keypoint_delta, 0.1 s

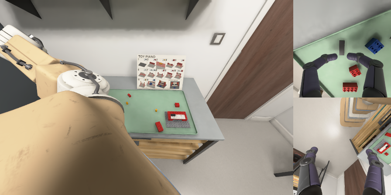R 334 194 -108, 0 100 0, -53 0 85, 126, tips 0 -74 146, 0 74 147. L -416 580 435, 1 100 0, 36 0 93, 22, tips 0 20 130, 0 -19 131. Base. Head 58 46. Camera 613, 0 72 70, 100 0 0

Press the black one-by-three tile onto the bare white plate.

R500500500 L495503501500499499496499501i500500500 B500500500
